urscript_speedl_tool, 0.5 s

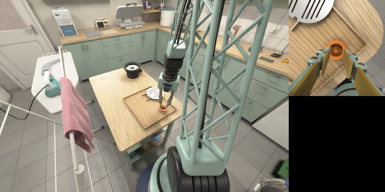R 151 605 529, 0 100 0, 94 0 -34, 38. Camera 687, 0 71 71, 100 0 0

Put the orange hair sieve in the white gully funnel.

speedl(in_tool([0.002, -0.005, 0.050, 0.00, 0.00, 0.00]), a=5)
rq_move(199)
